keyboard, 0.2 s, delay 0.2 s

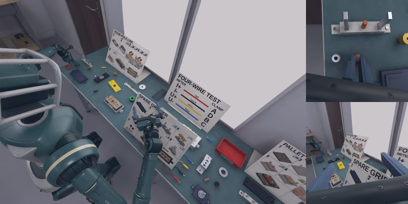R 20 625 412, -18 7 98, 97 -18 19, 110. L -614 932 1047, 40 89 22, 52 -2 -86, 10. Base. Camera 953, 7 81 58, 100 -9 0

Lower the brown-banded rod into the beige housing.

L> r11 x10
